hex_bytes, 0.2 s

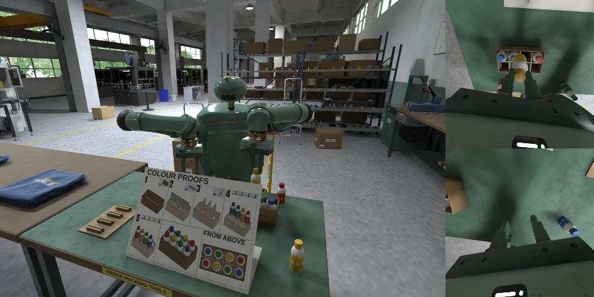R -146 412 939, 0 100 0, -100 0 -6, 45. L 123 357 822, 0 100 0, -86 0 52, 22. Base. Camera 1432, 0 31 95, 100 1 0

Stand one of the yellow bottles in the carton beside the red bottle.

8008008008008008009857DE8DE8DB800800800D8F800800800
